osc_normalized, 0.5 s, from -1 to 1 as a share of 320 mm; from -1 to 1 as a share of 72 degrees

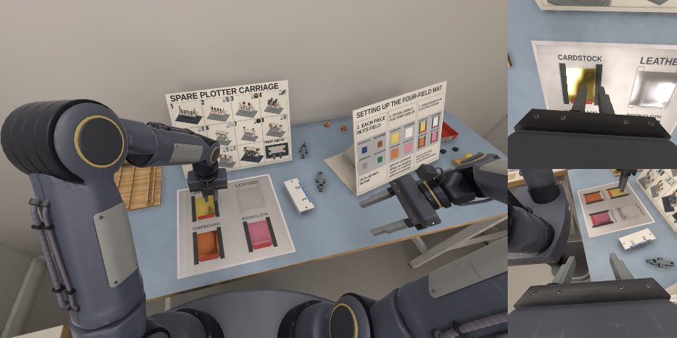R 294 -307 170, -1 73 -68, 100 0 -1, 65. L 458 115 41, 1 5 -100, 11 -99 -5, 20. Base. Head -3 50. Camera 49 -6 665, 64 -3 -77, -5 -100 0

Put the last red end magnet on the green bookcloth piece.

[0.000, 0.001, 0.000, 0.000, 0.000, 0.000, -0.18, 0.131, 0.315, 0.039, -0.030, -0.047, -0.384, 0.63, 0.000, 0.000, 0.000, 0.000, 0.000]
